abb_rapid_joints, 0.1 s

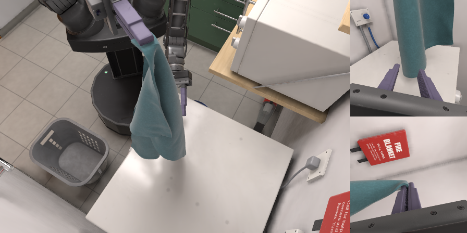R joints -16 31 31 60 80 -27 -26, 739 37 1496, 96 26 9, -8 -2 100, 3. L joints -15 23 -14 131 -8 -41 148, 630 127 993, 91 -22 -35, -34 -88 -33, 43. Torso joints 549. Camera 1028 4 1810, -42 13 -90, 27 96 1
T_ROB_R: MoveAbsJ [-15.8,31.1,31.4,60.1,80.1,-27.0,-25.6], vmax, fine, tool0;
T_ROB_R: g_MoveTo 3.0;
T_ROB_L: MoveAbsJ [-15.0,23.3,-14.2,131.4,-8.4,-41.1,148.1], vmax, fine, tool0;
T_ROB_L: g_MoveTo 43.4;
Set_torso [549.3];

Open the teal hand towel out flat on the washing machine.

T_ROB_R: MoveAbsJ [-15.8,31.1,31.3,60.1,80.0,-26.9,-25.5], vmax, fine, tool0;
T_ROB_R: g_MoveTo 0.0;
